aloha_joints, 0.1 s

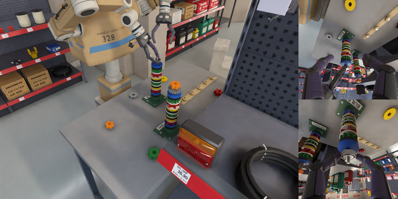R joints 125 2 -96 113 -67 -5 86, 391 19 276, 50 28 -82, -49 87 1, 34, tips 0 -26 146, 0 26 147. L joints 134 47 -92 141 -64 19 55, 310 158 306, 29 -37 -88, 78 62 0, 74, tips 0 46 146, 0 -45 147. Torso joints 578. Base. Camera 987 -646 754, -53 55 -65, 71 70 1
[2.330, 0.812, -1.614, 2.464, -1.110, 0.335, 0.966, 0.59, 0.000, 0.046, 0.146, 0.000, -0.045, 0.147, 2.180, 0.030, -1.683, 1.968, -1.178, -0.095, 1.498, 0.27, 0.000, -0.026, 0.146, 0.000, 0.026, 0.147, 0.578, 0.000, 0.000, 0.000]

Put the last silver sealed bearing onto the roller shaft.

[2.330, 0.812, -1.614, 2.463, -1.110, 0.335, 0.966, 0.59, 0.000, 0.046, 0.146, 0.000, -0.045, 0.147, 2.170, 0.028, -1.690, 1.972, -1.175, -0.109, 1.501, 0.16, 0.000, -0.015, 0.143, 0.000, 0.010, 0.142, 0.578, 0.000, 0.000, 0.000]
